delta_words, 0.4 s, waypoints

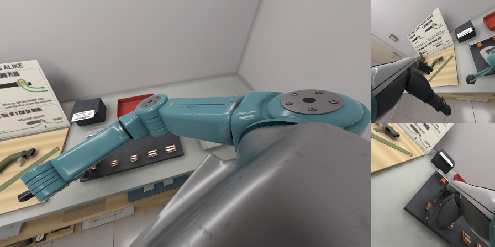R -348 505 184, 0 100 0, -28 0 96, 5, tips 18 31 106, 18 59 108, 7 44 68. L -451 302 20, 0 100 0, 75 0 -66, 96, tips 15 12 123, 21 -106 124, 4 -106 125. Base. Head -49 52. Camera 529, 0 78 62, 100 0 0

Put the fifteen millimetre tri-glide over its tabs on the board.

R down 4 close 2t500501499i501498499m500500500 E501500
